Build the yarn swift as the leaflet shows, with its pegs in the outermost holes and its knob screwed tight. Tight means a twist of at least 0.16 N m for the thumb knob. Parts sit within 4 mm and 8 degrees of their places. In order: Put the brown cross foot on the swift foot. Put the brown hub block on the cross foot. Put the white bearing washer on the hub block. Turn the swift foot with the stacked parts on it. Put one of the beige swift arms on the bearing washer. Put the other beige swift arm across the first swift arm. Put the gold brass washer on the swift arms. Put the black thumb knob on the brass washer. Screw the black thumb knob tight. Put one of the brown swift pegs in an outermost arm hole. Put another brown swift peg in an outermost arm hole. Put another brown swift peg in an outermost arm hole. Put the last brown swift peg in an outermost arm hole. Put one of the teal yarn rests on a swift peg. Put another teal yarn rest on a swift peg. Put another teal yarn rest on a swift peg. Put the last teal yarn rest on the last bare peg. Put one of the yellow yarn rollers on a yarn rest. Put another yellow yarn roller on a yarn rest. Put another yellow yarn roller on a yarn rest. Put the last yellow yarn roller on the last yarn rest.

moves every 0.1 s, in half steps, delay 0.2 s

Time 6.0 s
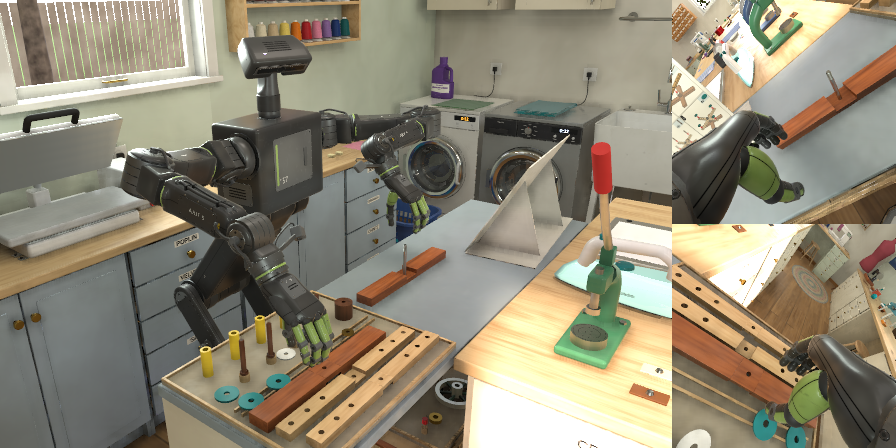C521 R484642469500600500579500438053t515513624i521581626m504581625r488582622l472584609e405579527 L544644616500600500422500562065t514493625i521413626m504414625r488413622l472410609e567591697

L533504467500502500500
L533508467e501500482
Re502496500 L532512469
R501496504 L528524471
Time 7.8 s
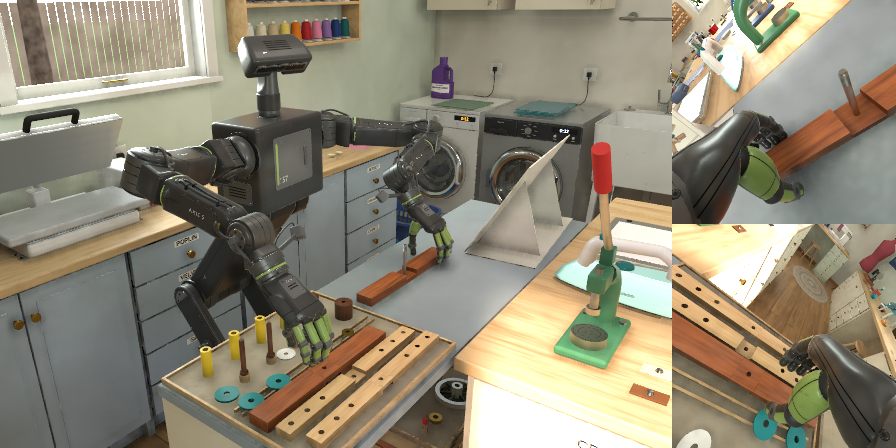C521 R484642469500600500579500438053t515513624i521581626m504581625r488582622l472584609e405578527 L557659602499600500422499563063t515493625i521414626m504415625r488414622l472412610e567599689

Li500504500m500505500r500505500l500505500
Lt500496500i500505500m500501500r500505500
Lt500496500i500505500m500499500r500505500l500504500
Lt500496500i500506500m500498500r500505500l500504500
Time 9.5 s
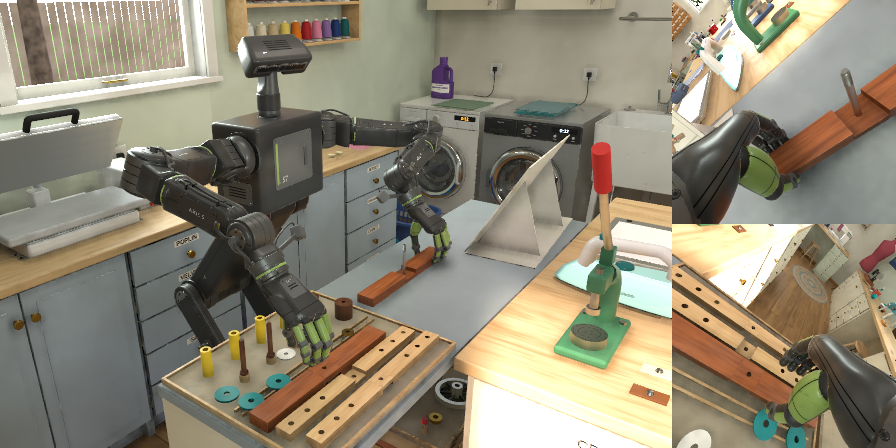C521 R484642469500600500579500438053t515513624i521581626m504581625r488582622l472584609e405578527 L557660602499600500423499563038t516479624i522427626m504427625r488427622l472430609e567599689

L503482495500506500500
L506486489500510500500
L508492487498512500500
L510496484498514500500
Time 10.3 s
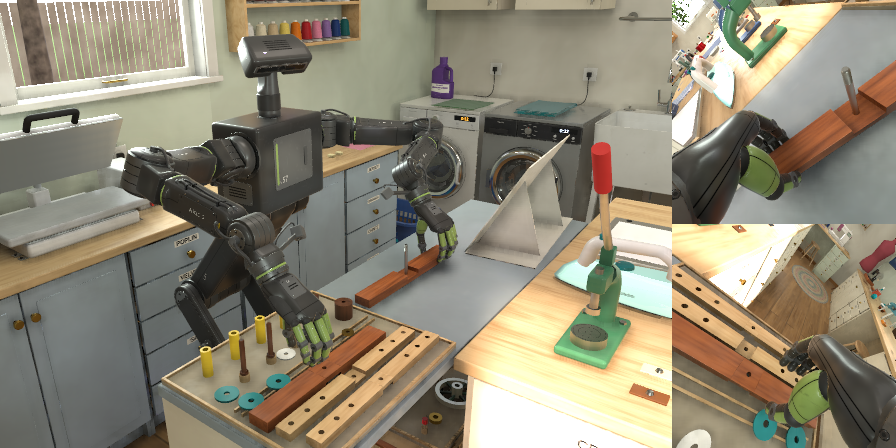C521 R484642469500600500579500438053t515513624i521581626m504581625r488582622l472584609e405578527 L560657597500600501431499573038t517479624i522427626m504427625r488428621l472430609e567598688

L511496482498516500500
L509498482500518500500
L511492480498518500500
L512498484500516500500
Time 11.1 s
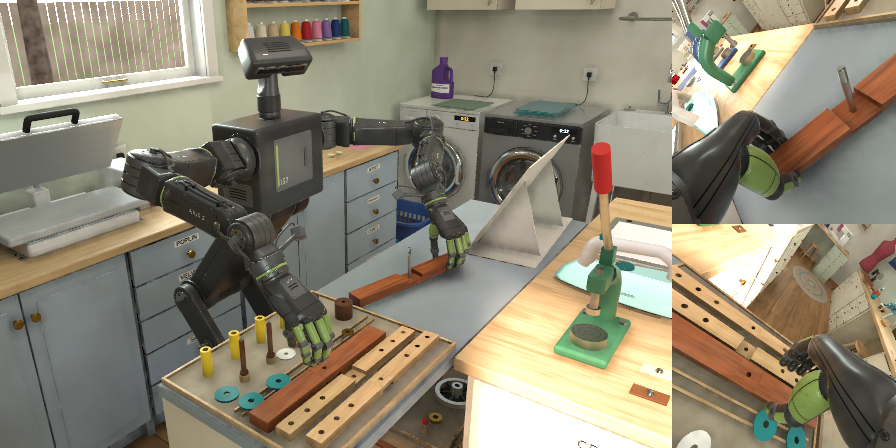C521 R484643469500600501579501438053t515513624i521581626m504581625r488582622l472584609e405579527 L566657587500600501453499588037t518479624i519426626m503427625r488429621l472430609e567596685

L512502484500516500500
L511496482500518500500
L511494482498518500500
L512494484498516500500
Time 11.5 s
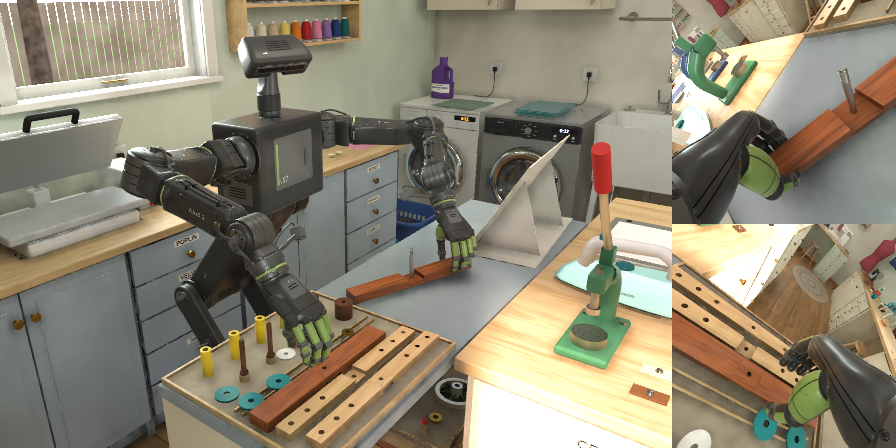C521 R484642469500600501579501438053t515513624i521581626m504581625r488582622l472584609e405578527 L569657583500600501464499593037t517479624i519427626m504427625r488429621l472430609e566595682

L512496484500516500500
L511498482500516498500t498457482
L513498482498516498500
L512498484498516500500
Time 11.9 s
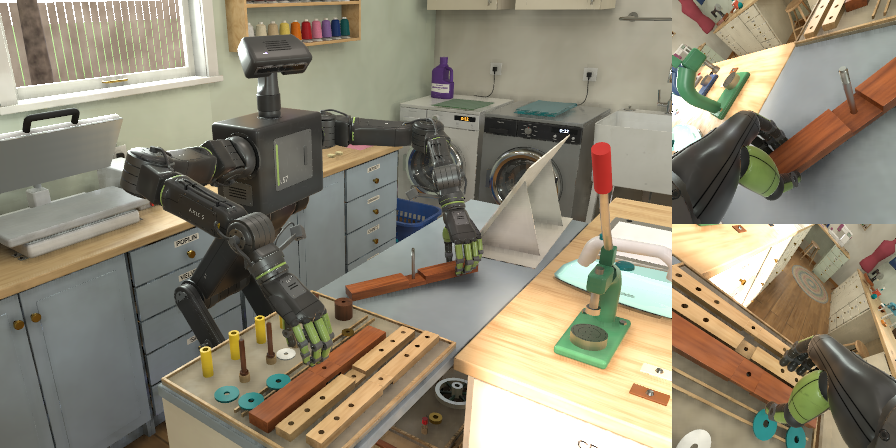C521 R484642469500600500579500438053t515513624i521581626m504581625r488582622l472584609e405578527 L572656578500600501476499597037t517479624i519427626m504427625r488429621l472430609e566596678

L510498486498514500500
L507504491500510500500
L502510498500506500500
L500510502
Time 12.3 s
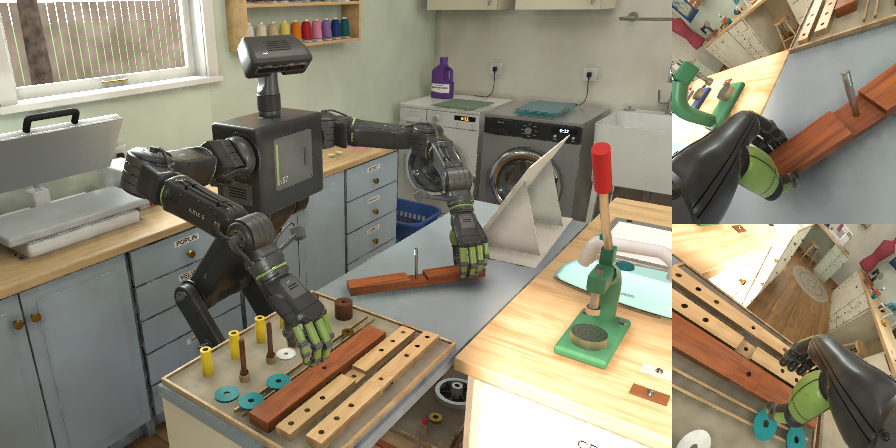C521 R484642469500600500579500438053t515513624i521581626m504581625r488582622l472584609e405578527 L574657574500600500487500599038t515479624i519427626m504427625r488428622l472430609e565598674

L500506502
hold
hold
hold
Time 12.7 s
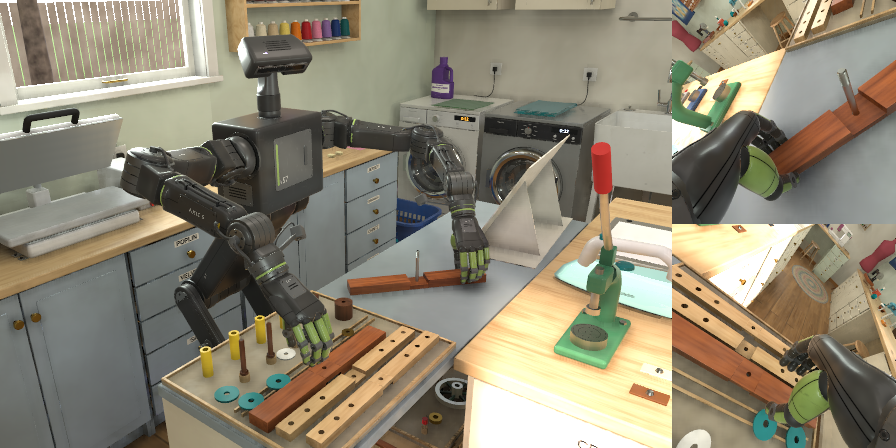C521 R484642469500600500579500438053t515513624i521581626m504581625r488582622l472584609e405578527 L574659574500600500489500599038t514479624i519427626m504427625r488427622l472430609e565600673

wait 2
R499490504
R497482505
R495472505
R493464505500502500500
R488452504 L498498502
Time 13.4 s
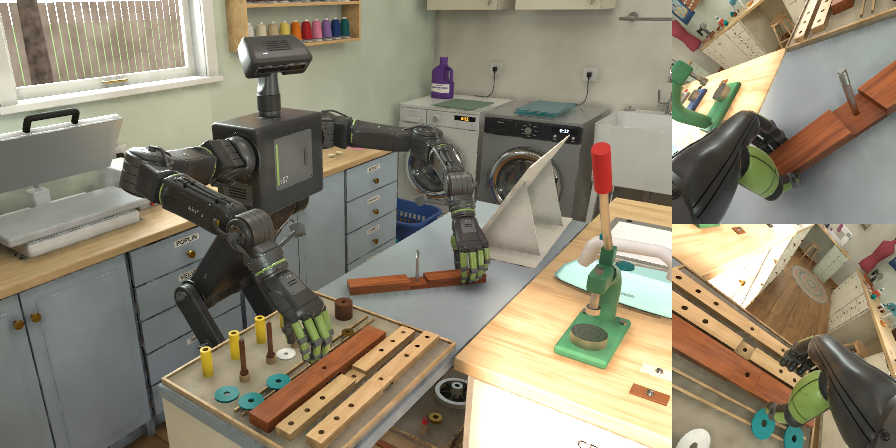C521 R484640469500600500579500438053t515513624i521581626m504581625r488582622l472584609e405578528 L574659574500600500489500599038t514479624i520427626m504427625r488427622l472430609e564600673

R484444504
R478440503 L499498504
R470442505 L499498504
R466448505
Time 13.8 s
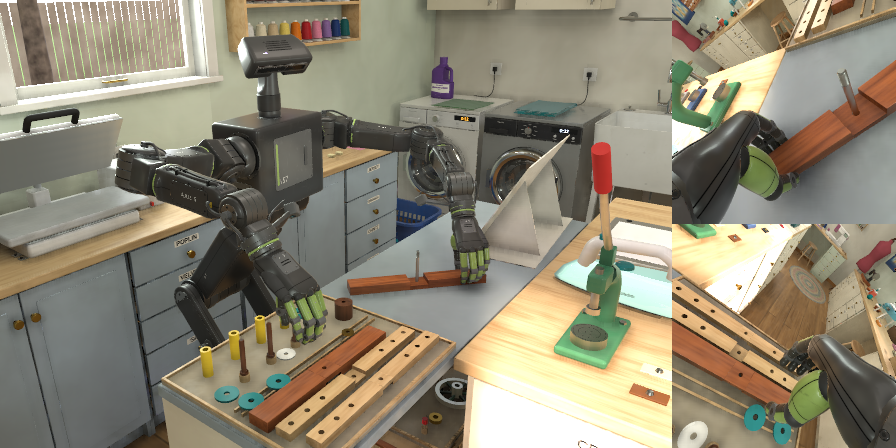C521 R481630469500600500578500438053t515513624i521581626m504581625r488582622l472584609e402576529 L574659574500600500489500599038t514479624i520427626m504427625r488427622l472430609e564600673

R466454505
R472462504 L498500502
R478470503
R484480502
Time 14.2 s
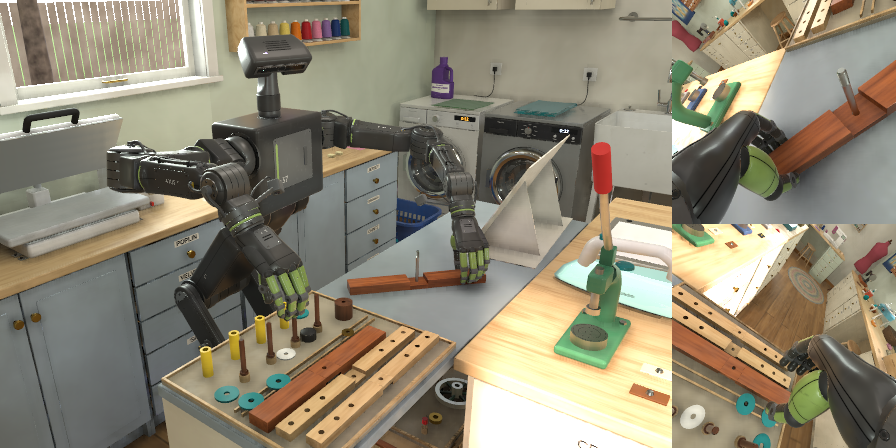C521 R474619469500600500578500438053t515513624i521581626m504581625r488582622l472584609e396577531 L574660574500600500489500599038t514479624i519427626m504427625r488427622l472430609e565600673

R490486503
R494492503
hold
hold
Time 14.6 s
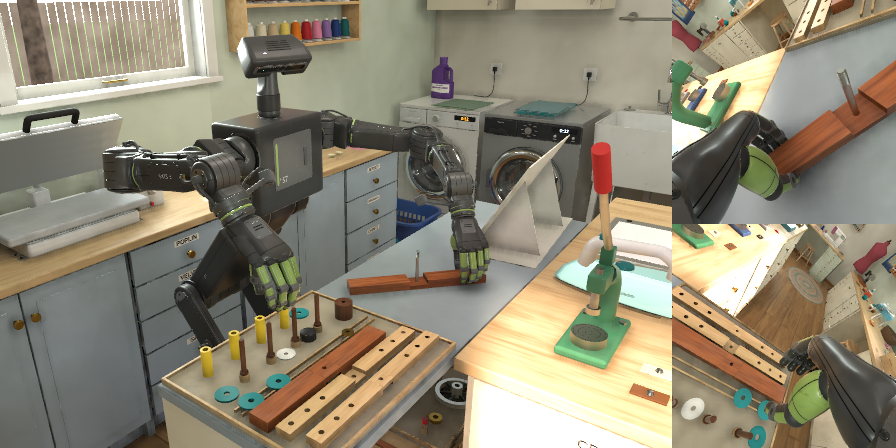C521 R472616469500600500578500438053t515513624i521581626m504581625r488582622l472584609e394577531 L574660574500600500488500599038t514479624i519427626m504427625r488427622l472430609e564600673

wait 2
R496496503
R490496500498502500500
R483496496498504500500
R479498495500506500500
R473498494500506500500
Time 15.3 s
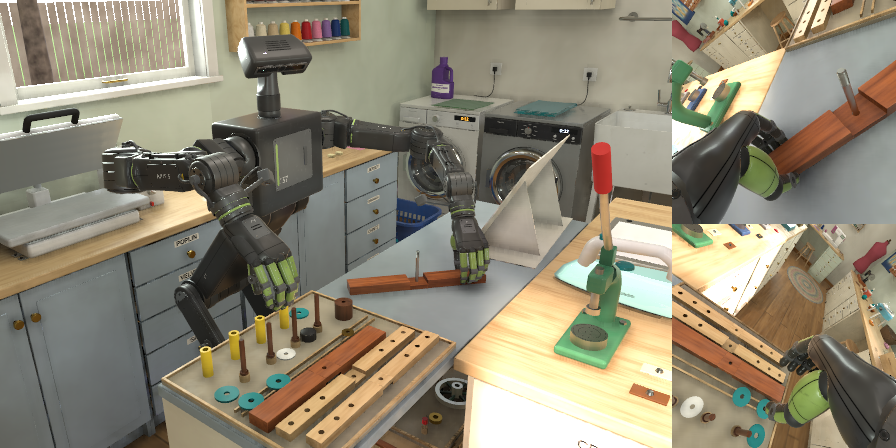C521 R470615469500600500578500437053t515513624i521581626m504581625r488582622l472584609e394578531 L574660574500600500489500599038t514479624i519427626m504427625r488427622l472430609e564600673

R466498491500506498500e485506506
R464500491500508498500
R462502492500510500500e483510507 Lt502458483i501529491r500507498
R460508492502510500500
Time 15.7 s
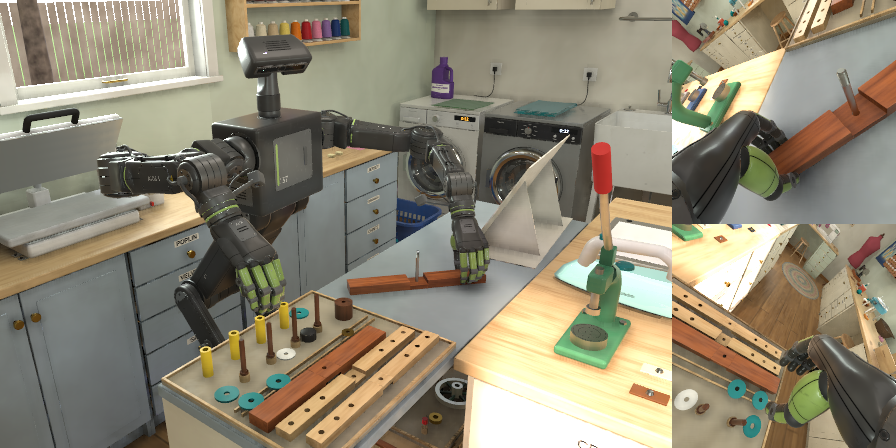C521 R466616467500600500575500434053t515513624i521581626m504581625r488582622l472584609e391580532 L574660574500600500489500599038t514479624i519427626m504427625r488427622l472430609e564600673

R460508492502508498500e483516507
R463514494502508500500
R467516495502508500500e488520504
R473522498504508497500
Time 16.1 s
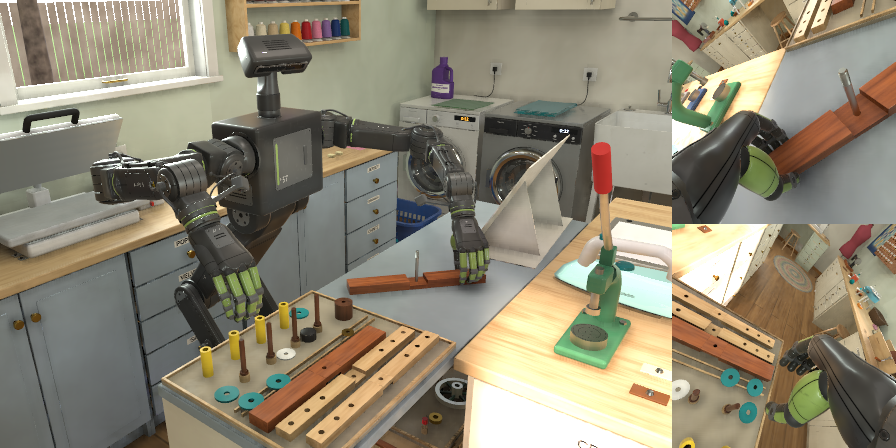C521 R456618464502600501570500429053t515513624i521581626m504581625r488582622l472584609e387584534 L574660574500600500488500599038t515479624i522427626m504427625r487427622l472430609e564600673

R482522501504506497500
R488528504506504499500
R497526505506502497500e500514500
R505526505504500497500
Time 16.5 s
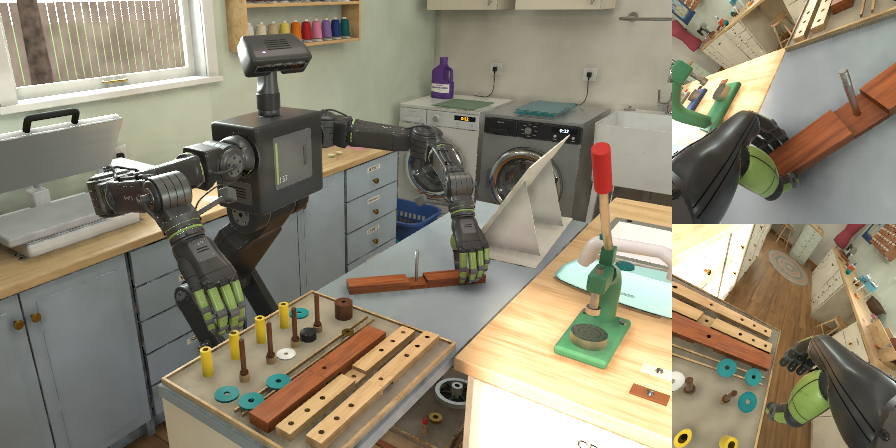C521 R451623463503600504566500425053t515513624i521581626m504581625r488582622l472584609e384591534 L574660574500600500488500599038t514479624i522427626m504427625r487427622l472430609e564600673

R515522506504498497500
R526518508504498499500
R534516511502496500500
R540510512502494498500e527444494
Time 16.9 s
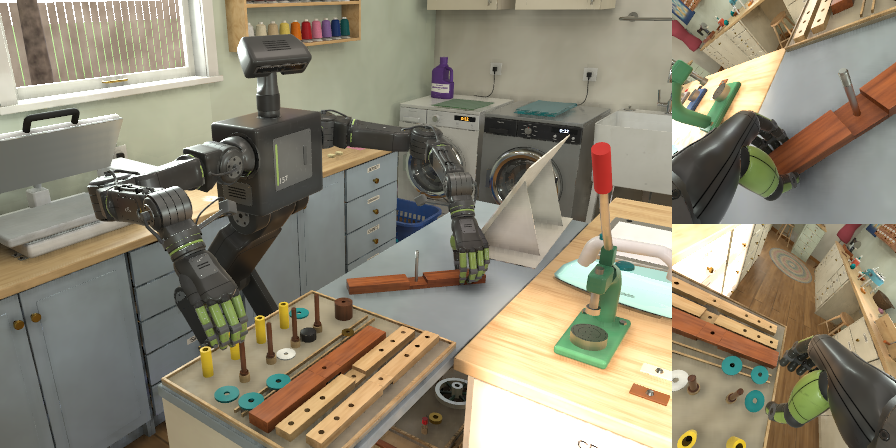C521 R451628463505600507565502424053t515513624i521581626m504581625r488582622l472584609e385591534 L574660574500600500488500599038t514479624i522427626m504426625r487427622l472430609e564600673

R544504511500494498500
R546498511500492500500
R548492513498492500500
R550488513496492501500
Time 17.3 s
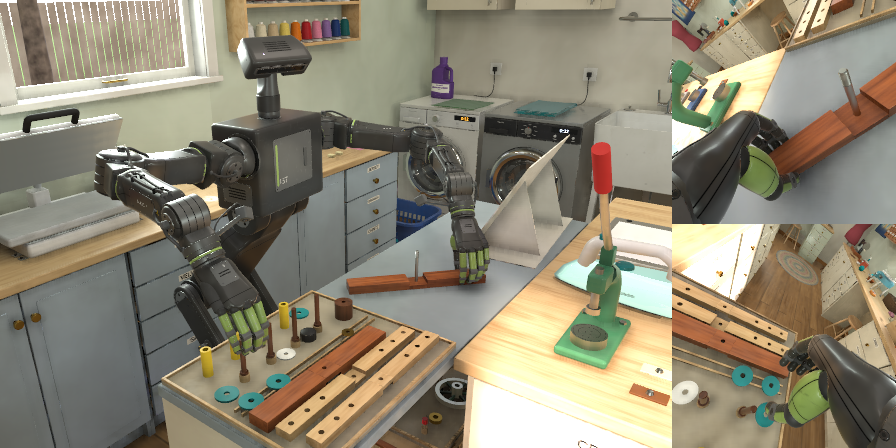C521 R461632465505599509569503427053t515513624i521581626m504581625r488582622l472584609e390579533 L574660574500600500488500599038t514479624i522427626m504426625r487427622l472430609e565601673

R548484513496492501500
R544480511494492501500
R540478510494492503500
R538476510494494503500
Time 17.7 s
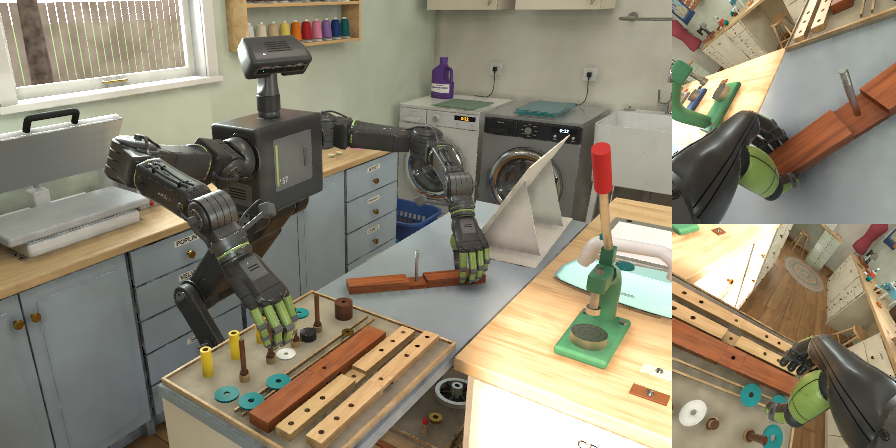C521 R472631466503600508573503432053t515513624i521581626m504581625r488582622l472584609e398572531 L574660574500600500488500599038t514479624i522427626m504426625r487427622l472430609e565601673

R532476509494494501500
R526478508494494501500e516494496
R521480507494496503500 Lt503458483m500511496
R517484505
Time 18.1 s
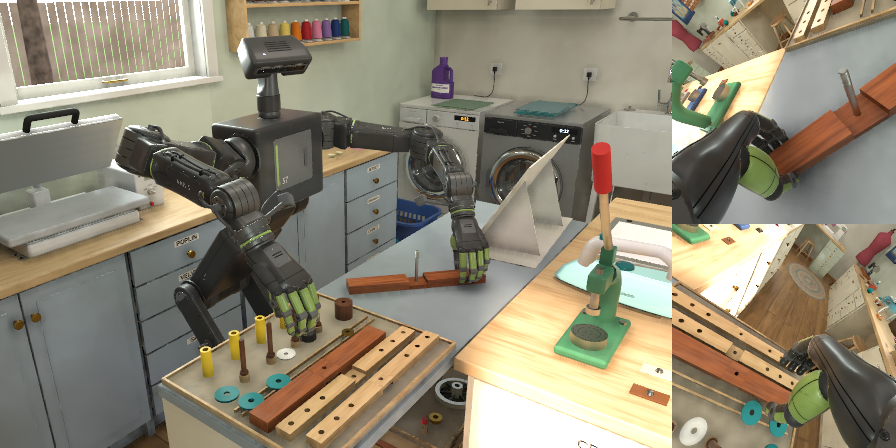C521 R480626468501600504577501436053t515513624i521581626m504581625r488582622l472584609e404568531 L574660574500600500488500599038t515479624i522427626m504426625r487427622l472430609e565601673

R511488506498498500500
R507490505498498500500
hold
hold
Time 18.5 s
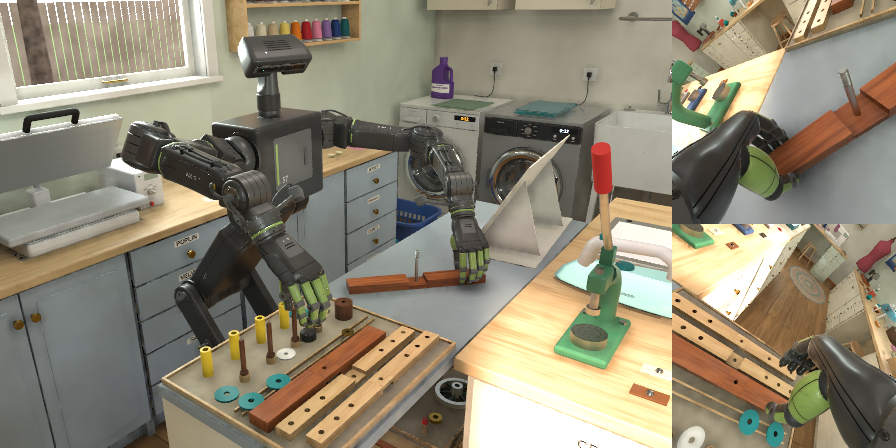C521 R484623468500600501578501438053t515513624i521581626m504581625r488582622l472584609e407566530 L574660574500600500489500599038t515479624i522427626m504427624r487427621l472430609e564600673

hold
R493498509
R488498514
R479498519
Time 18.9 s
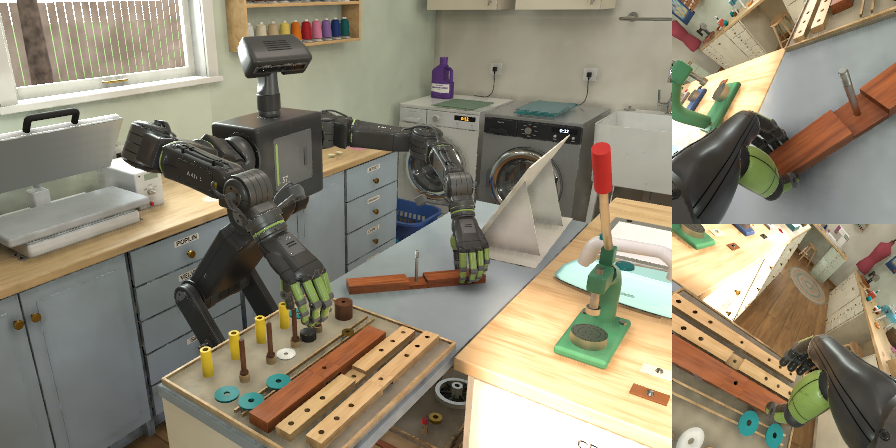C521 R485623468500600501578501438053t515513624i521581626m504581625r488582622l472584609e407566531 L574660574500600500489500599038t515479624i522427626m504427624r487427621l472430609e564600673

R472498527
R463500534
R456502541
R452502544
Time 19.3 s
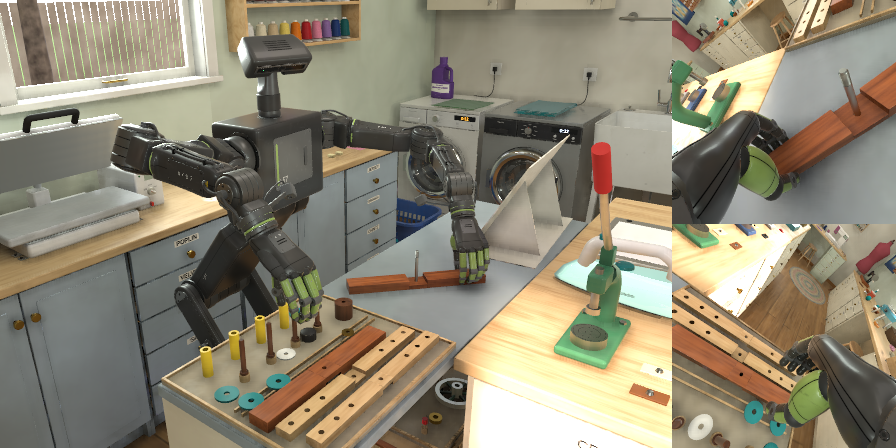C521 R479623473500600500578500438053t515513624i521581626m504581625r488582622l472584609e401567532 L574660574500600500489500599038t515479624i522427626m504427624r487427621l472430609e564600673

R452502544500500500500e437582512
R457502539e456638501
R471502535500498502500e493668495
R475502532500498502500
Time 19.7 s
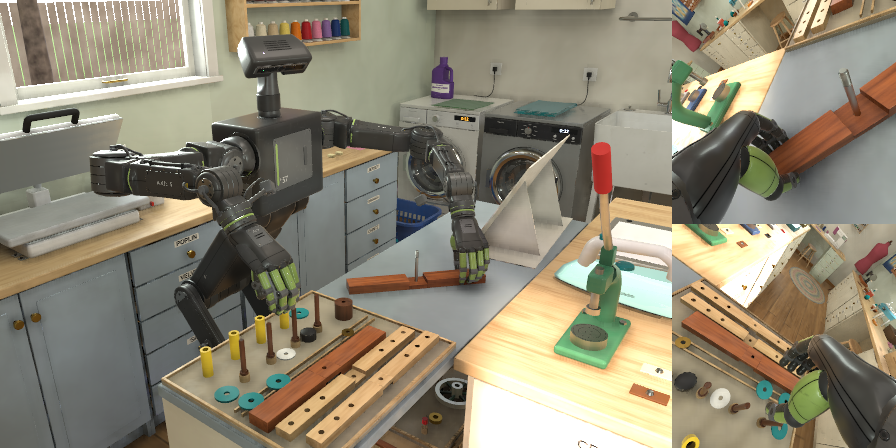C521 R469624482500600500578500438053t515513624i521581626m504581625r488582622l472584609e386580535 L574660574500600500489500599038t515479624i522427626m504427624r487427621l472430609e564600673

R469504535
R461500538
R459502537
R464504532500502502500e491538520
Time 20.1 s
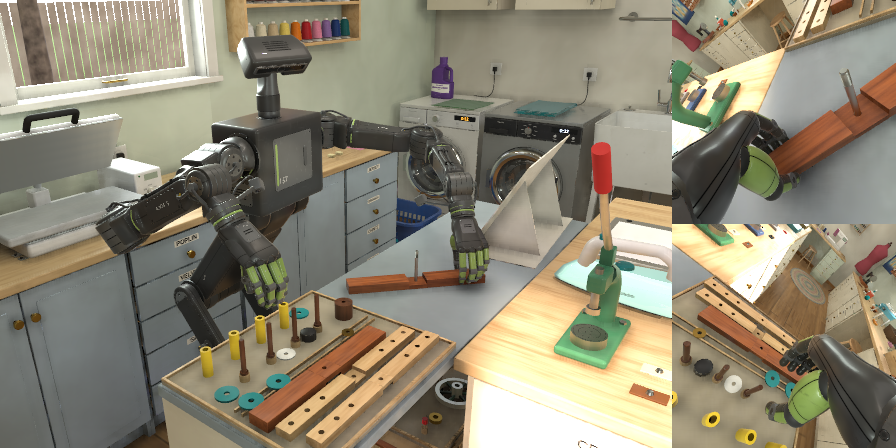C521 R464625488501600500579499438053t515512624i521581626m504581625r488582622l472584609e386610535 L574660574500600500489500599038t515479624i522427626m504427624r487427621l472430609e564601673

R473502524
R482498517
R490498512
hold
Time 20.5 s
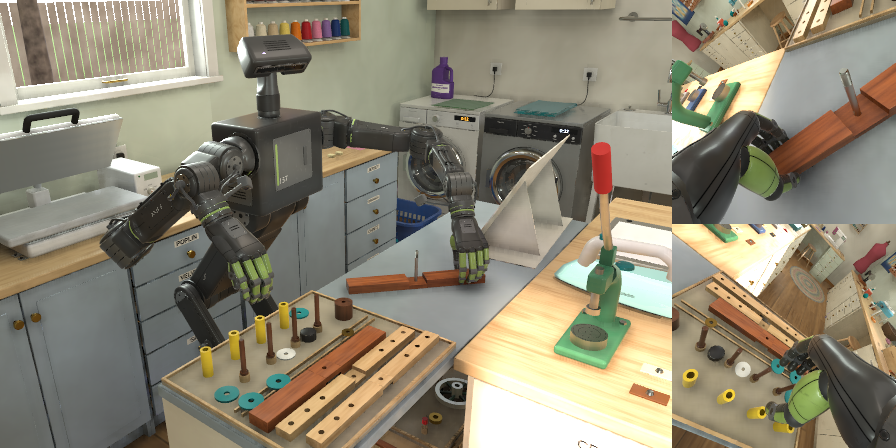C521 R457626494500600499578499437053t515512624i521581626m504581625r488582622l472584609e385621540 L574660574500600500489500599038t515479624i522427626m504427624r487427621l472430609e564601673

hold
Lt504457483m501510497
hold
R502496502t500503500i500499500r500497500l500496500
R506496497t500511499i500494499m500497499
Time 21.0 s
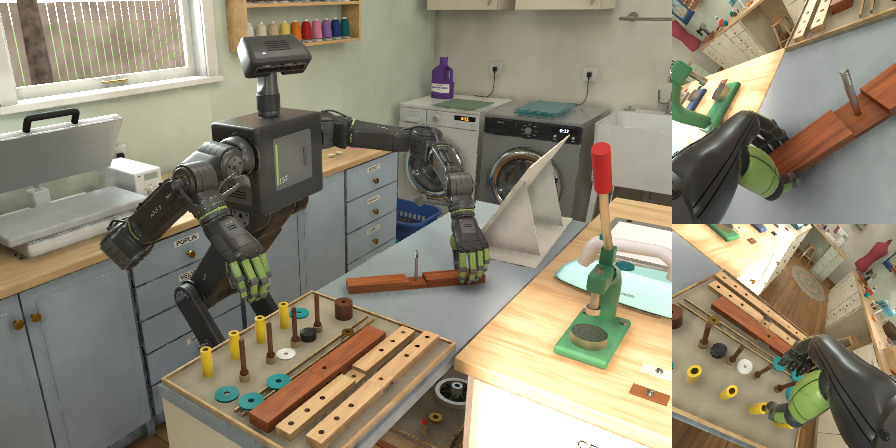C521 R456626495500600500578500438053t515512624i521581626m504581625r488582622l472584609e385622540 L574660574500600500489500599038t515479624i522427626m504427624r487427621l472430609e564601673

R511498492t500504500i500498500m500499500r500497500
R520500485t501513499i500493500m500495500
R529500475t500496501i500501501m500499501
R536498468500498500500i500501500
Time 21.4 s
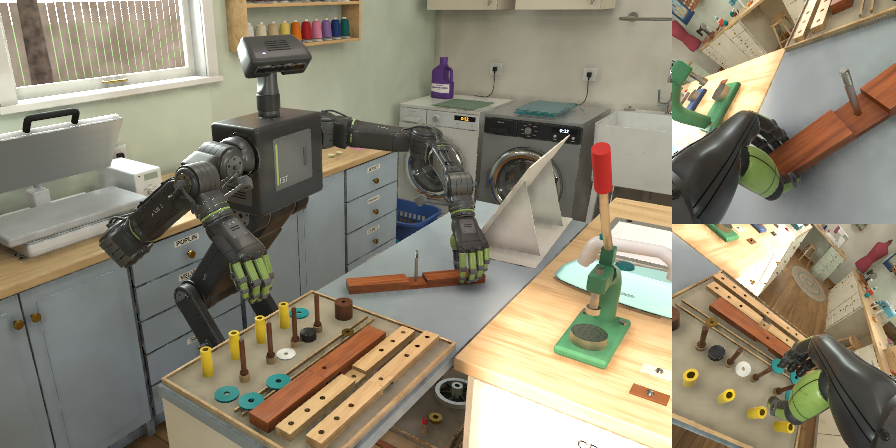C521 R458626493500600500578500438044t515519624i521578625m504580625r488579622l472580609e385620539 L574660574500600500489500599038t515479624i522427626m505427624r487427621l472430609e564601673

R539498466
R534498471e496412486
R526500474
R524500474e503340504
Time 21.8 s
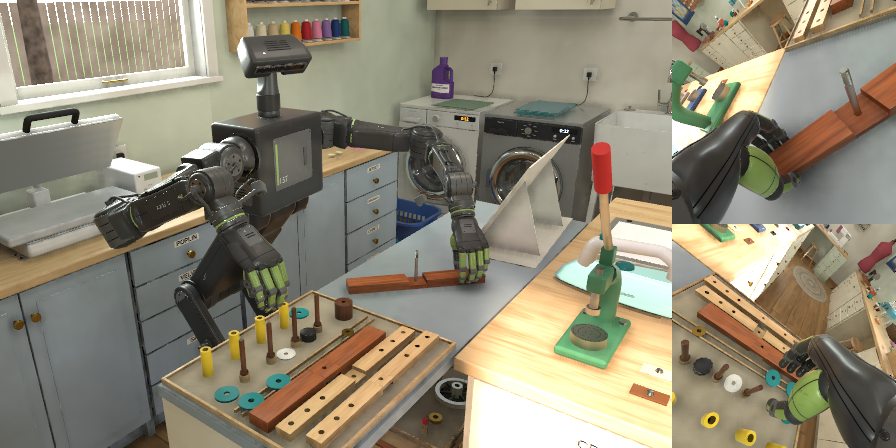C521 R465626487499600501579501438046t515517625i521578626m504578626r488579622l472580609e386607535 L574660574500600500489500599038t515479624i522427626m505427624r487427621l472430609e564600673

R529498467e534366499
R543502465
R547506464
R545516465
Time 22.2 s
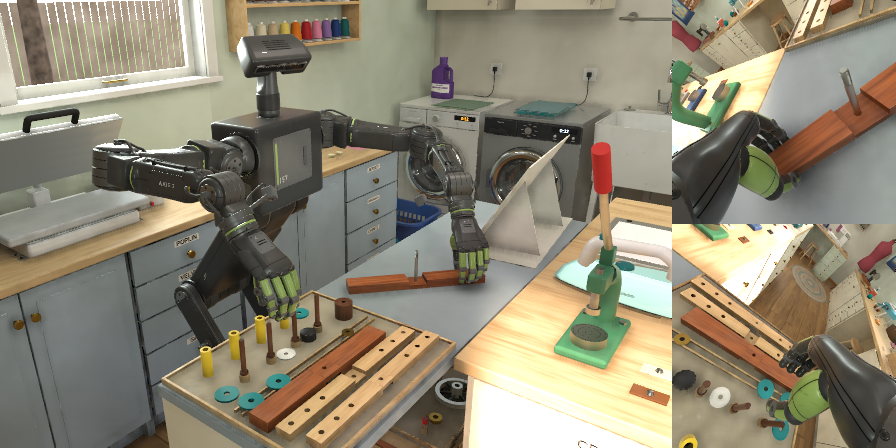C521 R471627480499600501579501438047t515516625i521578625m504578626r488579622l472580609e388577535 L574660574500600500489500599038t515479624i522427626m505427624r487427621l472430609e564600673

R540528470
R533540477
R522552485
R513558492
